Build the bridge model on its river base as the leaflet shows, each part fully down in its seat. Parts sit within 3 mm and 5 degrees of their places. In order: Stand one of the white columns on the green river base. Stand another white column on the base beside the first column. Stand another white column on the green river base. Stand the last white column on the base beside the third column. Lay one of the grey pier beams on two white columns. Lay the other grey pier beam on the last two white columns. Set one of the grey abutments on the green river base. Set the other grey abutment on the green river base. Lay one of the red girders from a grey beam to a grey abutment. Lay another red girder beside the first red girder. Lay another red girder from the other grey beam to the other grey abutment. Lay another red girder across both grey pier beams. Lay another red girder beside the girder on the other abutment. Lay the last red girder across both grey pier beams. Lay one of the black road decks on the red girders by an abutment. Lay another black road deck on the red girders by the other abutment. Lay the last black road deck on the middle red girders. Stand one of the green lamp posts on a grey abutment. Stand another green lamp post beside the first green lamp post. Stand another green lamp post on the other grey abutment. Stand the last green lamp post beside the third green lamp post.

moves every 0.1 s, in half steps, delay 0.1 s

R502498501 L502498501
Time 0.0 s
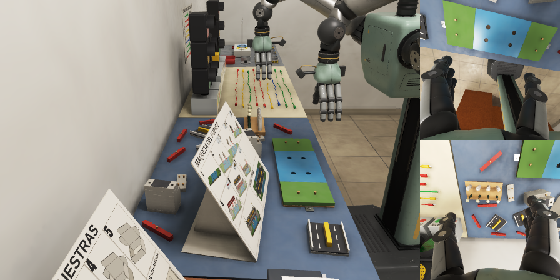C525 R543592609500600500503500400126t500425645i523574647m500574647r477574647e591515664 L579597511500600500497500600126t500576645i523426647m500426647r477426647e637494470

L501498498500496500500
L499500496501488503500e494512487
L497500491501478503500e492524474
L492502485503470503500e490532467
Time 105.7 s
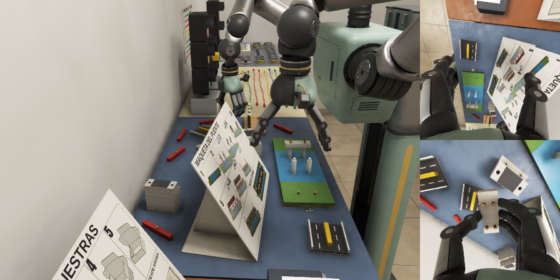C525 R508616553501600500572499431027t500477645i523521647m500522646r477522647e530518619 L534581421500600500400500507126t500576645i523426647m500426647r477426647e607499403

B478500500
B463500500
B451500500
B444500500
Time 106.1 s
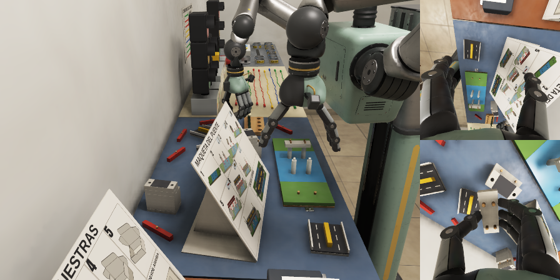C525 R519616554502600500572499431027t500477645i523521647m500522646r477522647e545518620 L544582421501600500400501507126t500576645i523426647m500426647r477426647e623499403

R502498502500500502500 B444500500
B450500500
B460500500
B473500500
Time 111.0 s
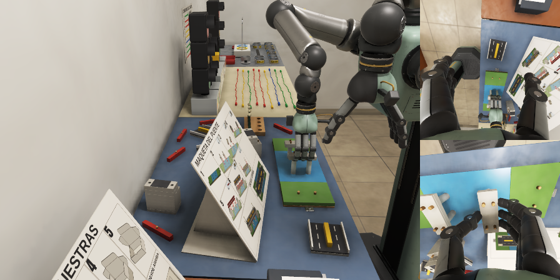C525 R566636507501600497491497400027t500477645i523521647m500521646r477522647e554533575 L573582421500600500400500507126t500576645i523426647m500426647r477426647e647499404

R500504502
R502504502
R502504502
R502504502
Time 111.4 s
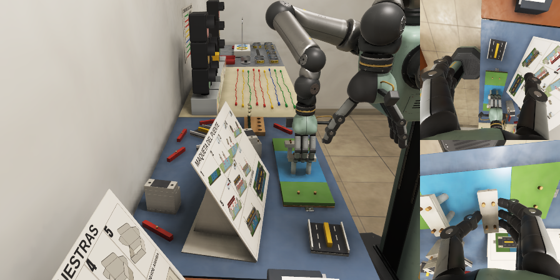C525 R566638507501600497491497400027t500477645i523521647m500521646r477522647e554534575 L573582421500600500400500507126t500576645i523426647m500426647r477426647e647499404

R502504502
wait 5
Rt500506499i500496499m500496499r500496499
Rt500501500i500499500m500499500r500499500
Rt500499500i500501500m500501500r500501500
hold
Rt500499500i500502500m500502500r500502500
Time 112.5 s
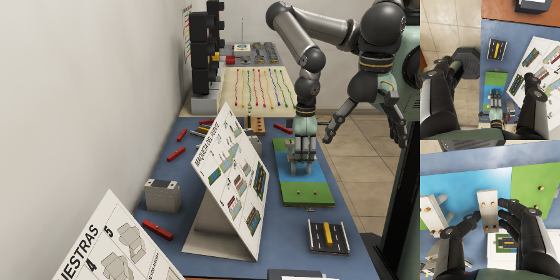C525 R566638507501600497491497400030t500475645i523522647m500522647r477523647e554535575 L574582421500600500400500507126t500576645i523426647m500426647r477426647e647499404

hold
Rt500495500i500505500m500505500r500505500
Rt500491500i500508500m500508500r500508500
Rt500490500i500510500m500510500r500510500
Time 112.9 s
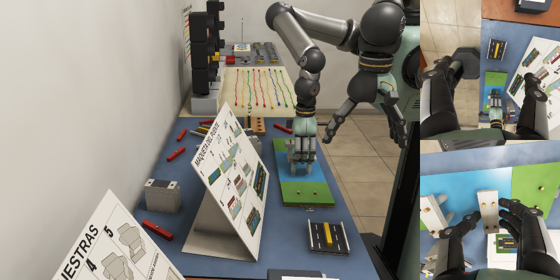C525 R566638507501600497491497400033t500474645i523524647m500524647r477525647e554535575 L573581421500600500400500507126t500576645i523426647m500426647r477426647e647499404

hold
hold
hold
hold
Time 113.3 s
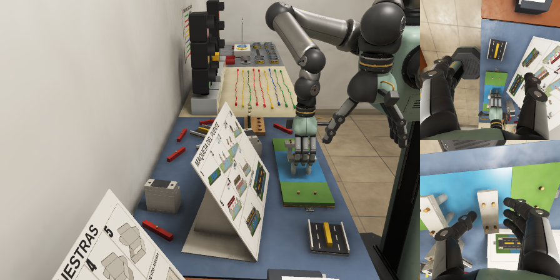C525 R566638507501600497491497400051t500465645i523534647m500534647r477534647e554535575 L573581421500600500400500507126t500576645i523426647m500426647r477426647e647499404

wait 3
R500492502
R500482502
R502468502
R502456502
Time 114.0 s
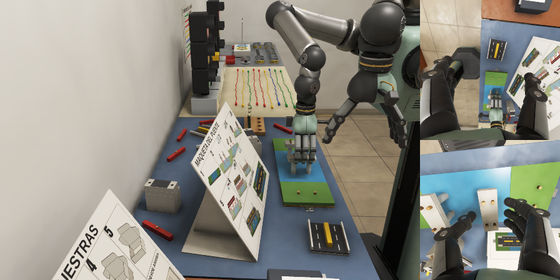C525 R565636507501600497491497400052t500464645i523534647m500534647r477534647e554534575 L573582421500600500400500507126t500576645i523426647m500426647r477426647e647499404

R501456504500496500500
R499470508502488500500
R494476515502480502500
R491472522502472502500
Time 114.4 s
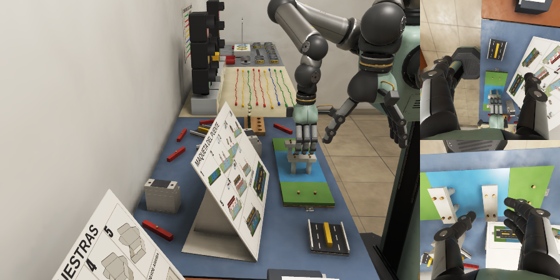C525 R565628509501600498499498400052t500464645i523534647m500534647r477534647e556528578 L574582421500600500400500507126t500576645i523426647m500426647r477426647e647499404

R488470526502468502500e513468516
R486478529502466502500e513472518
R481486531502466500500
R477494534502466500500
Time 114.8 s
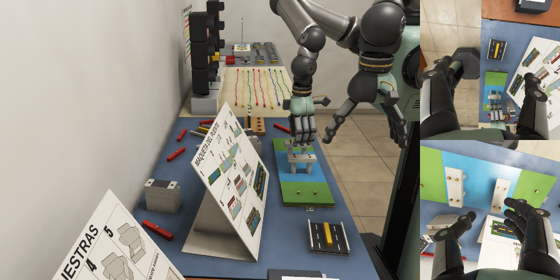C525 R562623514500600499522499402052t500464645i523534647m500534647r477534647e558523582 L574582421500600500400500507126t500576645i523426647m500426647r477426647e647499404

R475498534500466500500
R475498534500466500500
R473498535500466500500
R475498534500466500500
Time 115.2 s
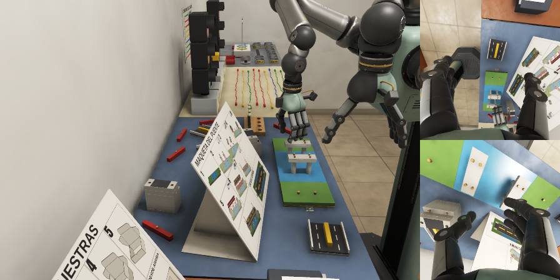C525 R555623522501600500549499413052t500464645i523534647m500534647r477534647e559521590 L573581422500600500400500507126t500576645i523426647m500426647r477426647e647499404

R475498534500466502500
R475498532500466502500
R475500534500466500500e509490521
R475498534500466500500
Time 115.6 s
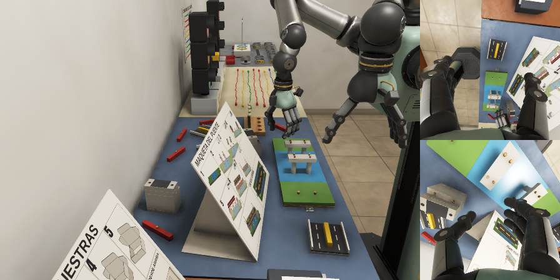C525 R549623528501600500568500427052t500464645i523534647m500534647r477534647e560520594 L574582421500600500400500507126t500576645i523426647m500426647r477426647e647499404

R475498536500466500500
R475498536500468500500
R473498535500468500500
R473498535500466502500
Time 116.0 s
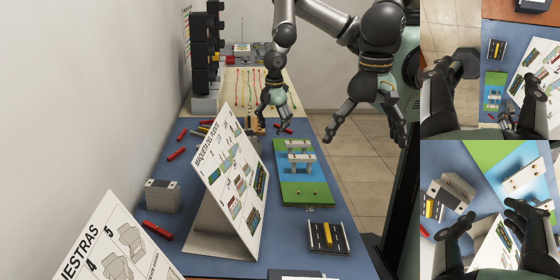C525 R543622536501600500584499446052t500464645i523534647m500534647r477534647e562519600 L573581422500600500400500507126t500576645i523426647m500426647r477426647e647499404

R475498534500466502500
R475500534500466500500
R475500534500466500500
R475498534500466500500e508490511
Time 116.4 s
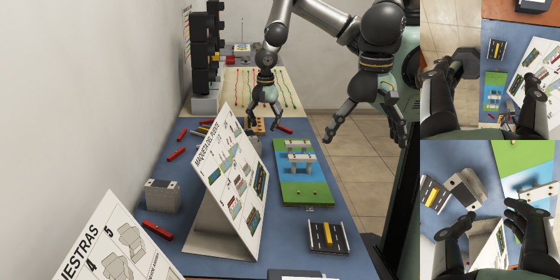C525 R537623543501600500595499470052t500464645i523534647m500534647r477534647e564518604 L574581421500600500400500507126t500576645i523426647m500426647r477426647e647499404

R475498534500466500500
R473498535500466502500
R474504530500468502500
R478514526500470500500
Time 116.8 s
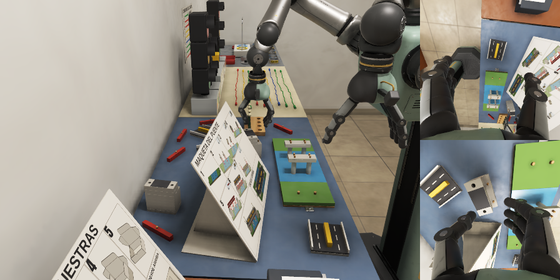C525 R530623550500600500600500496052t500464645i523534647m500534647r477534647e565516607 L574582421500600500400500507126t500576645i523426647m500426647r477426647e647499404

R480524517500474500500
R487534508500480500500e482532501
R492534503500486500500e480538503
R496526503500492502500
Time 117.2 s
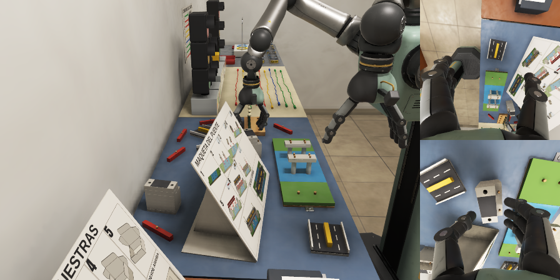C525 R526629553501600500599499514052t500464645i523534647m500534647r477534647e564520608 L573582421500600500400500507126t500576645i523426647m500426647r477426647e647499404

R498514500500496502500
hold
hold
hold
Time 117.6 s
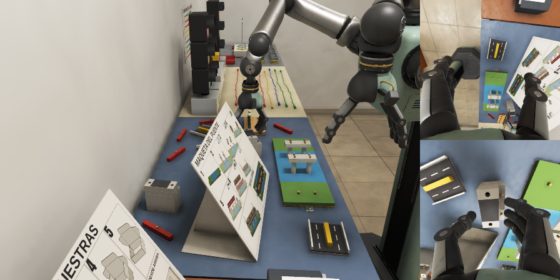C525 R526632553500600501599500517052t500464645i523534647m500534647r477534647e562523608 L574581421500600500400500507126t500576645i523426647m500426647r477426647e647499404

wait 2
R502504502
R502508502
R502514502
R503518504
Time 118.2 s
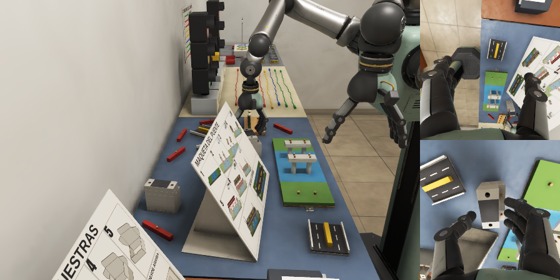C525 R526633553500600501599500517052t500464645i523534647m500534647r477534647e561524608 L574581421500600500400500507126t500576645i523426647m500426647r477426647e647499404

R503518504
R502514502
R502508502
R502504502
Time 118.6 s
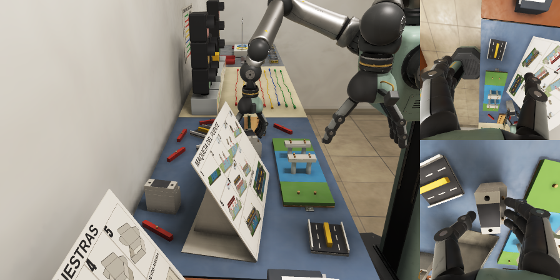C525 R526637553500600501599500517052t500464645i523534647m500534647r477534647e560526607 L573581422500600500400500507126t500576645i523426647m500426647r477426647e647499404

R502502502
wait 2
Rt500502500i500498500m500498500r500498500
Rt500506500i500495500m500495500r500495500
hold
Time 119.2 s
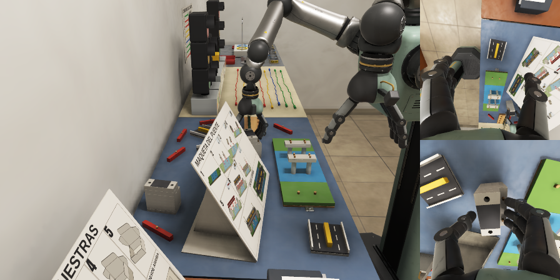C525 R526637553500600501599500517051t500465645i523533647m500533647r477534647e560527607 L573581422500600500400500507126t500576645i523426647m500426647r477426647e647499404

Rt500506500i500494500m500495500r500494500
Rt500506500i500494500m500495500r500494500
Rt500506500i500499500m500495500r500494500
Rt500501500m500495500r500499500
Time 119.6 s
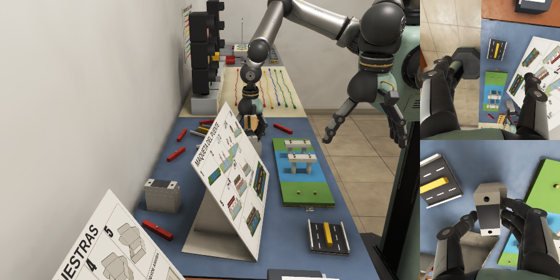C525 R526637553500600501599499517041t500470645i523529647m500528647r477529647e560527607 L574581422500600500400500507126t500576645i523426647m500426647r477426647e647499404

Rt500501499m500495500
Rm500495500r500499499
Rt500508498i500496499m500498499r500495498
Rt500517495i500491498m500494498r500490498
Rt500525492i500487497m500490497r500486497
Rt500526490i500486496m500488496r500485496
